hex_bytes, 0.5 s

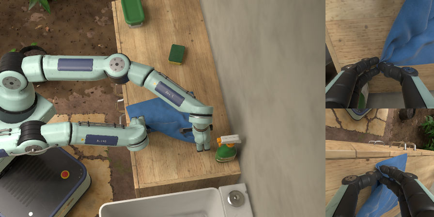R -78 1660 719, 2 87 50, -17 -49 86, 0, tips 0 -6 173, 15 9 176, -15 8 176. L 180 1652 659, 9 100 1, -15 0 99, 0, tips 0 6 173, 15 -10 176, -15 -10 176. Camera 2509, 1 90 44, 100 -1 0

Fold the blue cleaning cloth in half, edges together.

800801801800800800FFF8008008008008008008008008007FF8028008008007FFFFF800800800800800800800800800
